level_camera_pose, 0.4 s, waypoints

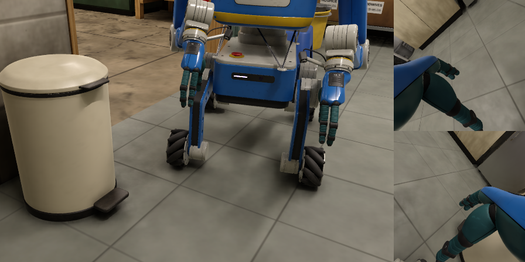R 2 354 941, 0 100 0, -23 0 -97, 96, tips 15 -12 123, 21 106 124, 4 106 125. L 319 385 816, 0 100 0, 23 0 97, 96, tips 15 12 123, 21 -106 124, 4 -106 125. Base. Camera 639, 1 44 90, 100 -3 0
R500588485500600500477500403096t500500500i500500500m500500500 L580596454500600500523500597096t500500500i500500500m500500500 B500500500

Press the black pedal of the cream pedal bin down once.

R500588485500600500477500403070t560567482i504530481m500525492
